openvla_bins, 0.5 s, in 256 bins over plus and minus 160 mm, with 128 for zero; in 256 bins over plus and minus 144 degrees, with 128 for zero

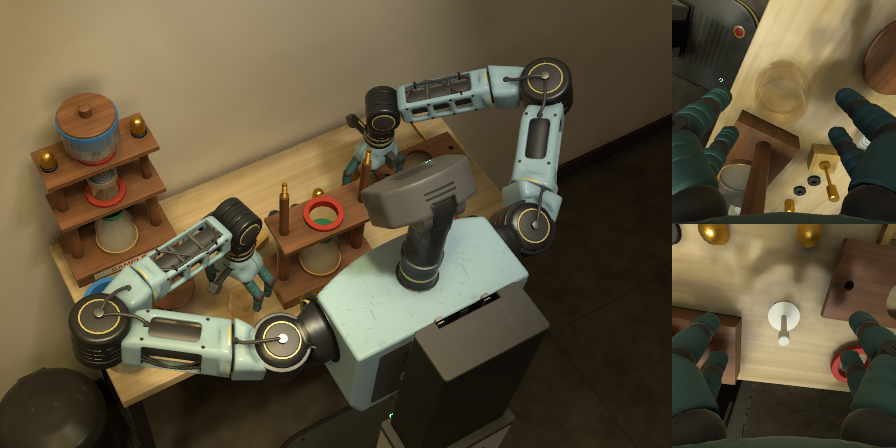R 76 -95 1953, -6 56 83, 77 -50 39, 102, tips 18 -59 131, 19 59 131, -19 59 131, -19 -59 131. L -183 120 1786, -5 56 83, -86 -44 24, 81, tips 19 48 131, 19 -49 131, -19 -49 131, -19 49 131. Camera 1671, 6 -55 -83

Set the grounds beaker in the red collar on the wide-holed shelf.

128 128 128 128 128 128 233 128 128 128 128 128 128 128 128 128 128 128 128 128 141 147 128 128 128 126 128 120 128 128 135 128 128 137 128 128 120 128
